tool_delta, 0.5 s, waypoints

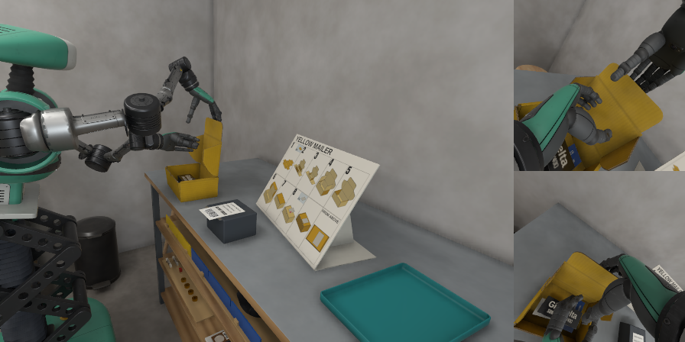R -212 162 1187, -8 100 -4, 88 8 47, 96, tips 15 -12 123, 21 106 124, 4 106 125, -12 107 122, -27 101 104. L -234 242 1140, 97 23 12, 12 0 -99, 57, tips 15 -11 124, 21 -83 125, 4 -83 125, -13 -83 122, -27 -83 111. Base. Camera 1224, 1 29 96, 100 -4 0

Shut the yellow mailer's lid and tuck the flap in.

R500500500501500498499t500500500i500500500m500500500r500500500l499503498 L510487537503500499501t500500500i500500500m500500500r500500500l499497499 B500500500
